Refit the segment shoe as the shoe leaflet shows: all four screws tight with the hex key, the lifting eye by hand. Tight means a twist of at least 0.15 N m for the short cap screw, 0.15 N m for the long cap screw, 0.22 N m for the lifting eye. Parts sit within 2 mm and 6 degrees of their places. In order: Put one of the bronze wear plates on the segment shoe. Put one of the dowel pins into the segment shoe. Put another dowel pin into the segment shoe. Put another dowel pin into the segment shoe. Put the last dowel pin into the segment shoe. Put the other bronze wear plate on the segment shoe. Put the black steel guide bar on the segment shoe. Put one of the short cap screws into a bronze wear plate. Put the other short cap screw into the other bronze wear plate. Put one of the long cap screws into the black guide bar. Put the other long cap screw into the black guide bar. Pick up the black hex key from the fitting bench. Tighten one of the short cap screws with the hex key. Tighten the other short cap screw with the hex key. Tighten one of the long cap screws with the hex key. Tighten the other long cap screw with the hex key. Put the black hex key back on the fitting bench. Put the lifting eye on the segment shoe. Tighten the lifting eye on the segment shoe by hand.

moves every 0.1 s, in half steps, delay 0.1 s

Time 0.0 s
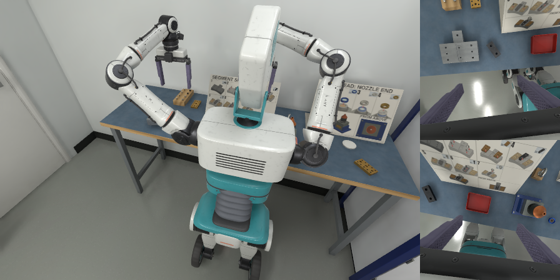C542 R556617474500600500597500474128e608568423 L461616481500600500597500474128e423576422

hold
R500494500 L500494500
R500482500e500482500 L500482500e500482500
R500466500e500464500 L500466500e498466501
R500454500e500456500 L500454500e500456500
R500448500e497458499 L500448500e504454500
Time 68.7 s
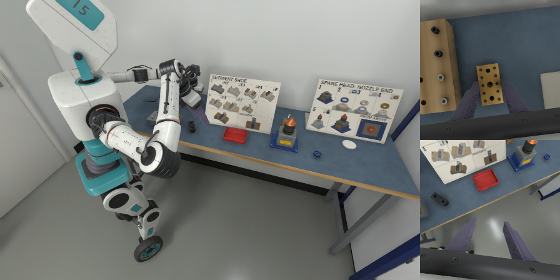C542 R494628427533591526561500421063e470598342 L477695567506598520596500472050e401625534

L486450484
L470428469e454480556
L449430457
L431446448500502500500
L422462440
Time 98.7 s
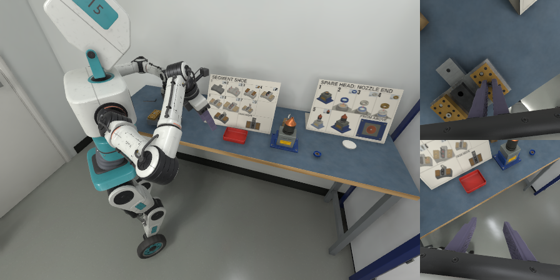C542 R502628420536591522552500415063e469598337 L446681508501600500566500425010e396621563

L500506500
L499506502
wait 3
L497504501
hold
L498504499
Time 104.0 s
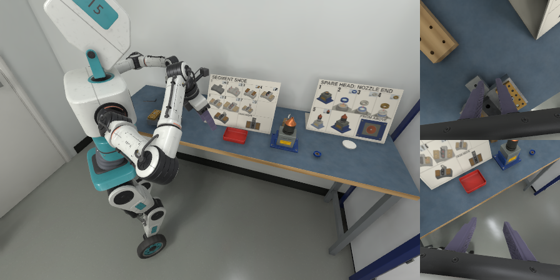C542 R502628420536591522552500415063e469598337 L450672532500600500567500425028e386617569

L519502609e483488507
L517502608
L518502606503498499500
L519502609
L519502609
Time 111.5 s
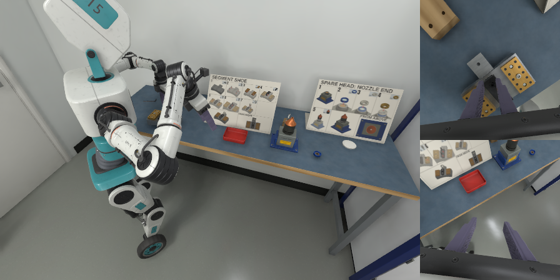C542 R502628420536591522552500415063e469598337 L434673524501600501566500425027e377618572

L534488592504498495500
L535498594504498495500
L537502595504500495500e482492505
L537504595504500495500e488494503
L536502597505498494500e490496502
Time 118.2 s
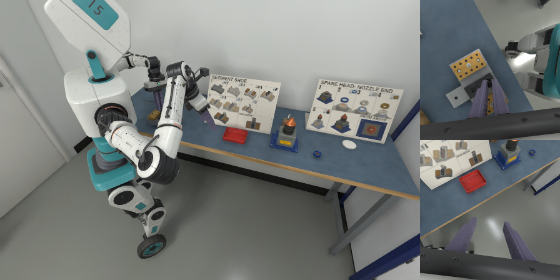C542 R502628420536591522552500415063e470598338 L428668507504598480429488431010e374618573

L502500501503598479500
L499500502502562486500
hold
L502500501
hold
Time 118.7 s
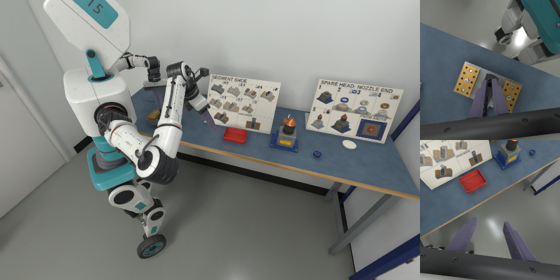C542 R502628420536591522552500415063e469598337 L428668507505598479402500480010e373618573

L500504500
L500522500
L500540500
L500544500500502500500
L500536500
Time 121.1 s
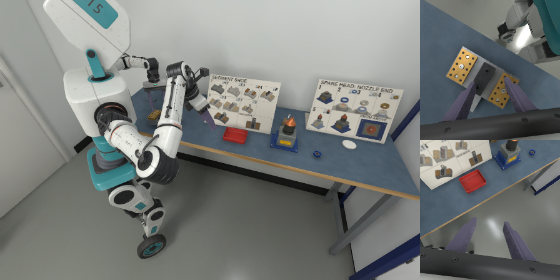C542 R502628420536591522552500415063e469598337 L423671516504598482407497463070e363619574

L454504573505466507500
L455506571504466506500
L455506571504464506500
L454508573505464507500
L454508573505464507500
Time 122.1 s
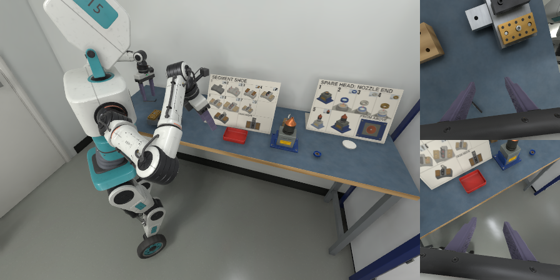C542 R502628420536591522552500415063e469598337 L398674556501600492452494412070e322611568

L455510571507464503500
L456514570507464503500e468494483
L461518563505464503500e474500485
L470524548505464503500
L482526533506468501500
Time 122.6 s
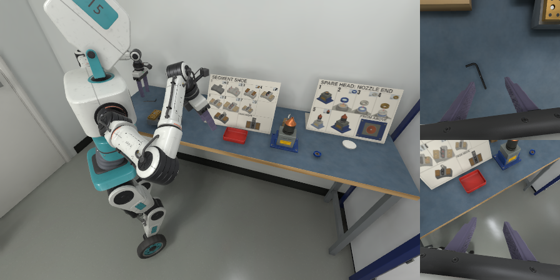C542 R502628420536591522552500415063e469598337 L386678575501600497485497401070e312609562

L490518515504480500500
hold
hold
hold
L499510502499500502460
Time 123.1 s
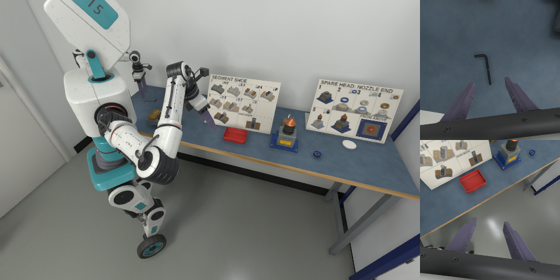C542 R502628420536591522552500415063e469598338 L383681579500600500501500400070e310608561

L499524502499500502460
L501542503500500500460
L501552503501500498460
L499548502500502500479
L500538500
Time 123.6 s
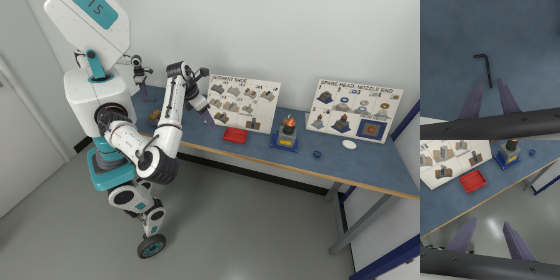C542 R502628420536591522552500415063e469598338 L383690580500600500501500400030e312609562

L500526500
L500516500
L500508500
hold
hold
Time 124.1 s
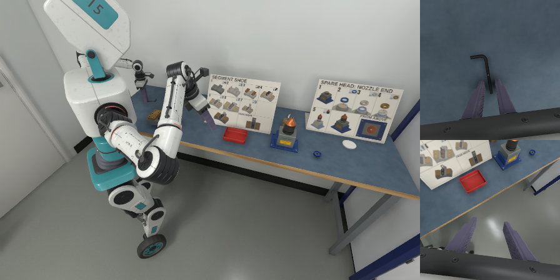C542 R502628420536591522552500415063e469598338 L383696580500600500500500400024e313610563

L500500500500500500476
hold
hold
hold
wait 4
R489498523506498512464 L500490500
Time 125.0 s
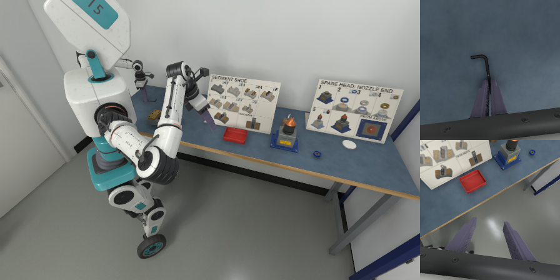C542 R502628420536591522552500415063e469598338 L383696580499600500500500400006e313610563

R476498551509496522500 L504478497
R466498570512494526500e522466533 L520458481494510495500
R462494584514494527500e524462538 L540442459485520489500
R459492589514494527500e527462546 L555442440482524487500
R459494591512494526500 L568450428482524487500
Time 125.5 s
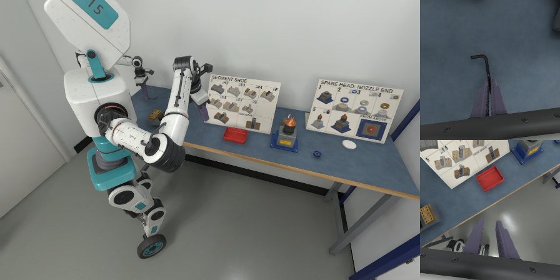C542 R495627434518593531553517417027e474591344 L388688576504600495493495400006e313609562

R458494593514494527500 L574456424482524487500
R458492593514494527500 L575458423483524485500
R459492591515494525500 L573460422484524483500
R459490591515494525500e523484553 L573462422484522481500
R459490589514496527500e521488552 L575460423484522481500
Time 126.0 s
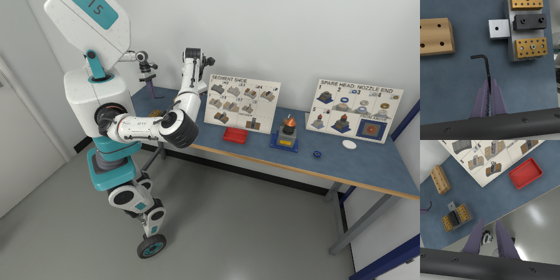C542 R484625460493591541551539423027e482585360 L407675555513596477469482407006e323613568

R461492586514496527500e521498552 L575460423485522480500
R467492573517494526500e520510541 L575460423485522480500e555506520
R474492554516494523500 L574458424485522480500e557502516
R486494529510498516500 L575458423486522478500
L575460423487520476500
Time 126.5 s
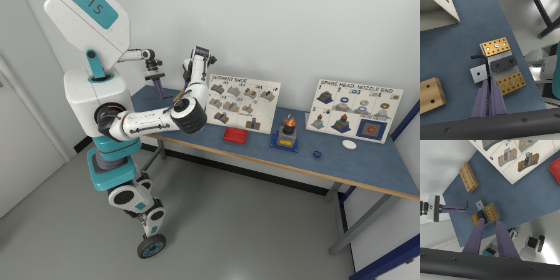C542 R474623480470580551542559432027e488584373 L428664534523589461446478419006e339615573

L574460424487520476500
L572458424489520477500
L574458424490518475500
L574458424488518474500
L571458425488518474500e568508493
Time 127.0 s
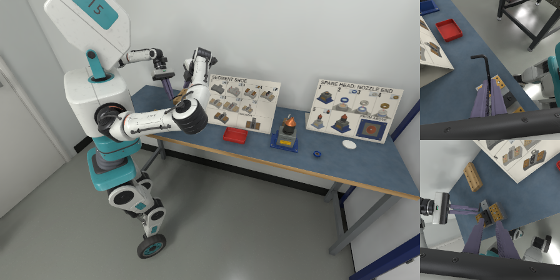C542 R474622482468579553541562433027e488585373 L448652512532578446427484433006e358618575

L569458429491516473500e562506492
L560464440491514472500e546512491
L547472454491514473500e534520490
R499498502 L525484476494508484500e516512494
L508496493498502495500
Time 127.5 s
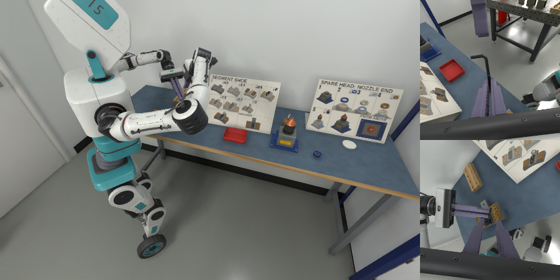C542 R474622482468579553541562433027e488585373 L465642495540563434415498447006e374621572

hold
hold
R494516508
R489532519500498500500
R485542526
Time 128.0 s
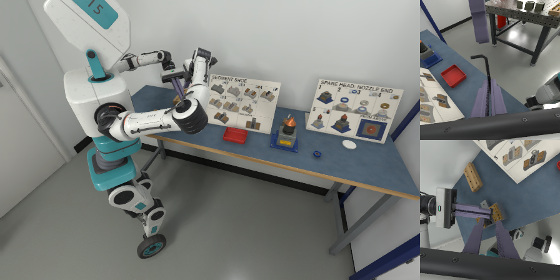C542 R473623482468579553541562433027e489585373 L466642494541562433415500448006e375621572

R484542530
R483538525
R486530520
R491522514
R496512509
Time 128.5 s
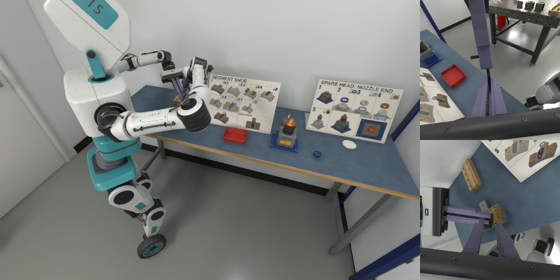C542 R469634489467579552541562433027e491588379 L466642494541562433415500448006e375621572

R498506504
hold
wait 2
R500500500500500500472
hold
hold
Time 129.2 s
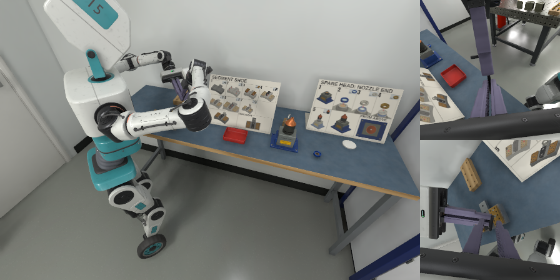C542 R468636490467579552541562433027e491588380 L466642494541562433415500448006e375621572

hold
hold
hold
hold
hold
L500500500500500500538
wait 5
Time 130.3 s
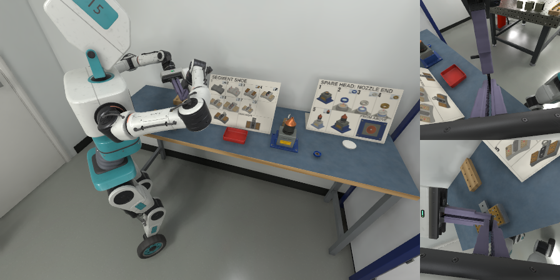C542 R468636490467579552541562433005e491588380 L466642494541562433415500448007e375621572

hold
hold
hold
hold
L494492508
L487482518
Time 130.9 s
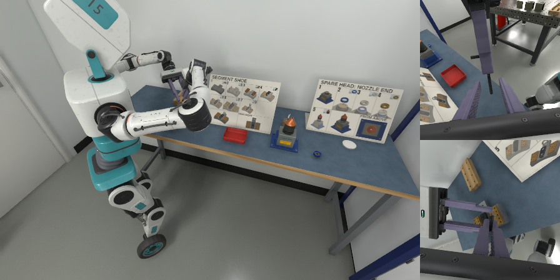C542 R468636490467579552541562433005e491588380 L466642494541562433415500448044e375621572

L483476527
L480474533502500501500
L472474544510492507500
L462478557518484513500
L453482566523480517500
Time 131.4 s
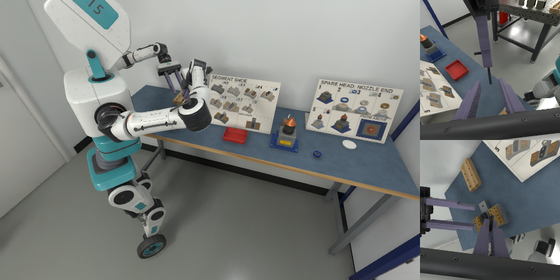C542 R468636491467579552541562433005e491588380 L460635504542567438417500444044e369618574

L448486572523478517500e456458508
L444490575524478516500e449464504
R500500500 L441494576524478514500e451472501
Re496496498 L442494574524478514500e452478499
L442494574523478511500
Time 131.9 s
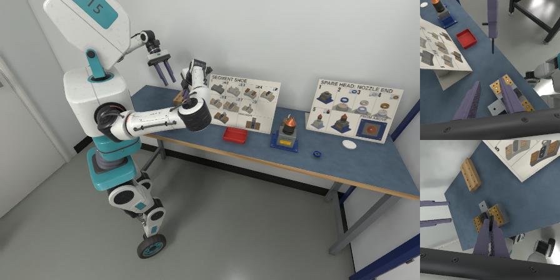C542 R468636490467579552541562433005e491588380 L445632524542583464431503428044e355608575

L442492574523476511500
L440494573524476509500
L441492576525476508500
L441492576523474507500
L443492573524474505500
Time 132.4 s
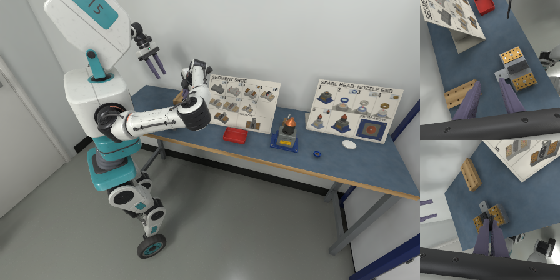C542 R468636490467579552541562433005e491587380 L429630544540591493449516416044e342605574

L447492570524476505500
L455492561523474502500
L467494546520470501500
L482496524499444493500
L494498508476422484500
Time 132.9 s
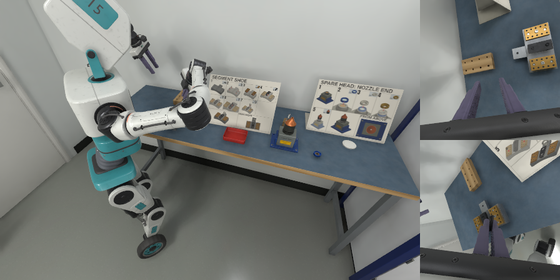C542 R468636490467579552541562433005e491587380 L416628560537591521474531409044e332605571

L499500502479446488500
L500500500491482496500
hold
L500500500500500500500
hold
B500500501
B500500508
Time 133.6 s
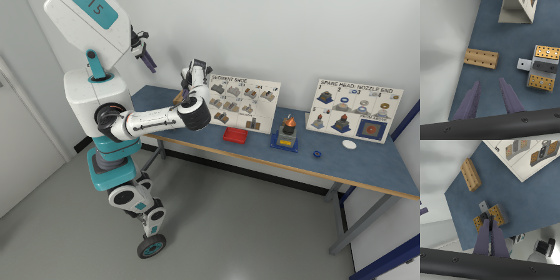C542 R468636490467579552541562433005e491587380 L416628561536591522507521402044e332605571

B500500520
B500500535
B500500548
R498500504 L497500501 B500500559
B500500566
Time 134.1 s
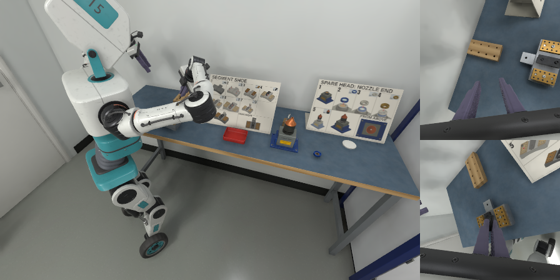C542 R463636499462579549548562437005e496587392 L404628564534591526517521404044e320605566

B500500570
B500500572
B500500570
B500500565
B499500557
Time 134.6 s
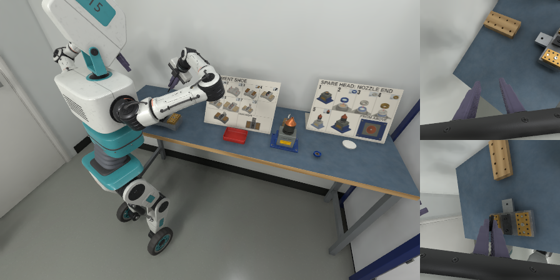C542 R444636520451579537562562452005e504587426 L370628567526591534541521411044e288605547

B499500546
B500500533
R502500499 B501500519
L503502500
R503500498 L503500501
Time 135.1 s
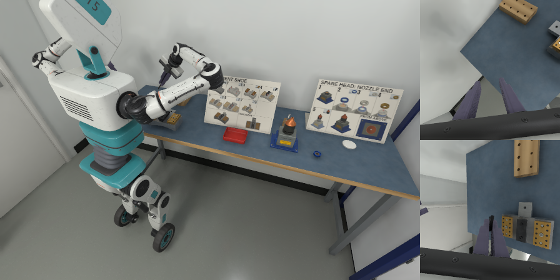C542 R430636530446579529569562462005e505587446 L350628564521590537555521419044e272605531

L503500501
hold
hold
hold
hold
R491512494498492487500
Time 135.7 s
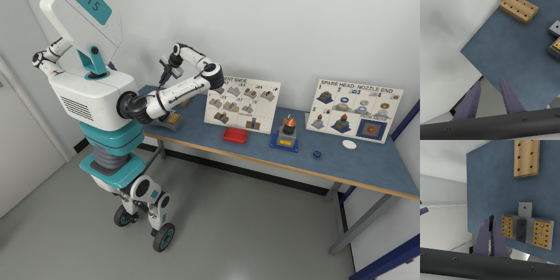C542 R431636530446579529569562462005e505587445 L350628565520591537555521419044e272605532

R483526490498484472500
R475536485497482468500
R470542482496482469500
R466548479494482470500
R464552479494480470500e454470553
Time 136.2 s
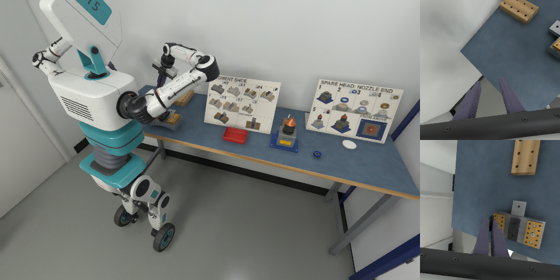C542 R426643526461590521585544471005e499581454 L350628564520591537555521419044e272605532

R462552480494480473500e448472555
R464552479492480474500
R469550480491478472500
R476546483491478472500
R484540487489480474500
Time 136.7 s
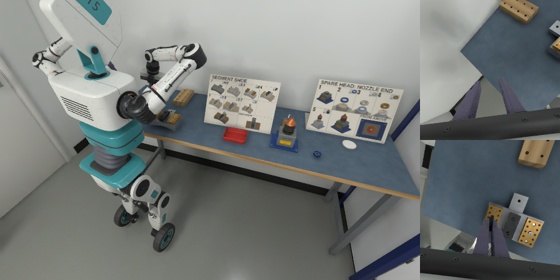C542 R416657521484598508598517487005e485575470 L350628564520591537555521419044e273605532

R493534490489474476500
R498520494494442485500e470510528
R499506498499408496500e499520513
R500498500500394500500
R501500502500392500500e513526505
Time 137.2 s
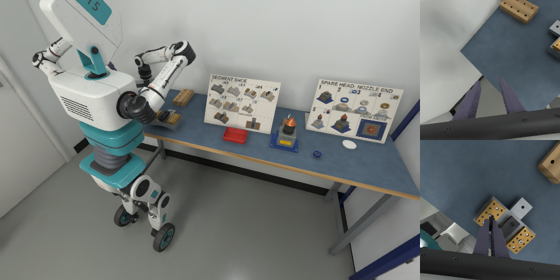C542 R414665519500600500594500534005e475577479 L350628565520591537555521419044e272605532

R501500502500392500500
R500500500500400500500
R500500500500438500500
R500500500500478500500
hold
